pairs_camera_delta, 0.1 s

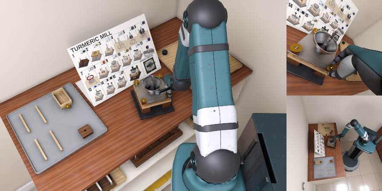R 113 -10 1186, 1 62 78, -11 -78 62, 9, tips 12 29 125, 17 62 126, 7 44 73. Base. Camera 1029, -1 -62 -78

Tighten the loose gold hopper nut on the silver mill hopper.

position x=+0 y=+0 z=+0 rotation rx=+0.0 ry=+0.1 rz=+0.1 grip=+8 thumb thumb_x=+4 thumb_y=-5 thumb_z=+0 index index_x=-2 index_y=+6 index_z=+0 middle middle_x=+0 middle_y=+0 middle_z=-1
